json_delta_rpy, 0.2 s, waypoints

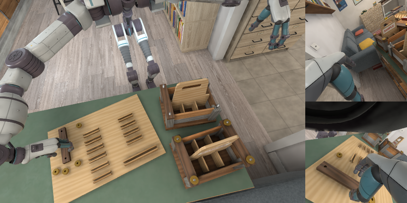R 770 -589 794, 0 0 -100, -10 100 0, 56, tips 21 20 153, 34 96 155, 9 96 155. L 679 499 1046, 0 1 -100, -100 -1 0, 119, tips 21 14 152, 30 -130 154, 6 -130 154. Camera 1088 -155 1523, -49 11 -86, 34 94 -7

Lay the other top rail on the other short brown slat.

{"right": {"position": {"x": -0.7, "y": -0.1, "z": -12.0}, "rotation": {"roll": 0.0, "pitch": 0.4, "yaw": 0.0}, "thumb": {"thumb_x": 0.0, "thumb_y": -0.2, "thumb_z": 0.0}, "index": {"index_x": 0.0, "index_y": -0.2, "index_z": 0.0}, "middle": {"middle_x": -0.1, "middle_y": -0.3, "middle_z": 0.0}}, "left": {"position": {"x": 0.3, "y": -0.3, "z": 0.0}}}
